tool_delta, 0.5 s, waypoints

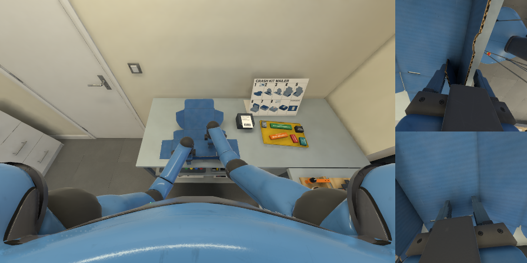R 93 889 451, 0 100 0, -2 0 100, 50. L -58 866 327, 0 100 0, 2 0 -100, 65. Base. Head 0 58. Camera 904, 0 85 53, 100 0 0

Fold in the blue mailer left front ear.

R500498509501500501501 L500499501500500500506 B500500500
